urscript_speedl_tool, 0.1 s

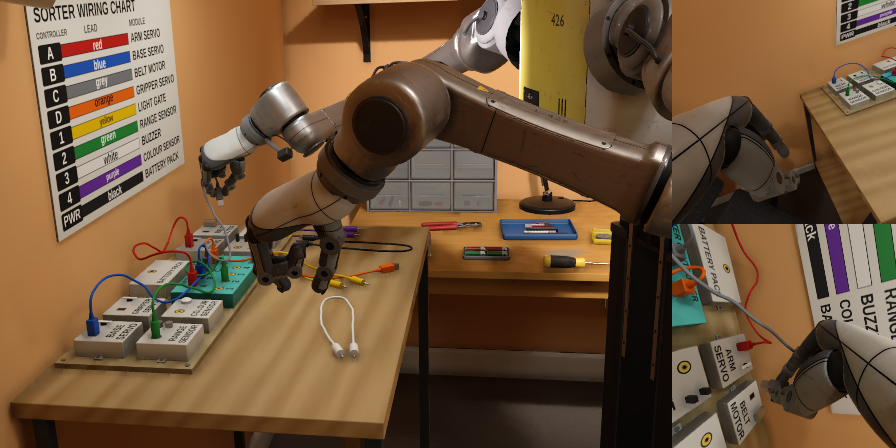R -251 404 1633, -19 83 52, -96 -4 -28, 0, tips 17 41 133, 18 63 136, 7 49 68, -11 47 60. L -49 302 817, 5 94 34, 99 0 -14, 11, tips 15 -32 134, 17 -69 135, 7 -47 80, -11 -43 71. Base. Camera 545, -1 28 96, 100 4 0

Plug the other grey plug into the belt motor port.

speedl(in_tool([-0.053, 0.074, 0.134, 0.48, -0.53, 0.60]), a=5) # right
rq_move(255) # right
set_thumb([0.000, 0.000, 0.000]) # right
set_index([0.000, 0.000, 0.000]) # right
set_middle([0.000, 0.000, 0.000]) # right
set_ring([0.000, 0.000, 0.000]) # right
speedl(in_tool([0.000, 0.000, 0.000, 0.00, 0.00, 0.00]), a=5) # left
rq_move(230) # left
set_thumb([0.000, 0.000, 0.000]) # left
set_index([0.000, 0.000, 0.000]) # left
set_middle([0.000, 0.000, 0.000]) # left
set_ring([0.000, 0.000, 0.000]) # left
set_base([0.000, 0.000, 0.00])
